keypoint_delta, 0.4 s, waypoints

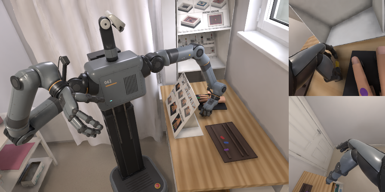R -188 377 484, 79 59 15, 2 22 -98, 96, tips 17 -13 122, 29 106 123, 6 107 125, -18 107 121. L 355 953 1093, 0 100 0, 79 0 61, 17, tips 17 -23 107, 26 -70 109, 6 -44 75, -13 -40 66. Base. Camera 953, -6 56 83, 99 11 0

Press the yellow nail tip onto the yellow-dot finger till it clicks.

R500500500 L501501499496500497504500503t500496500i500504499m500500500r500500500
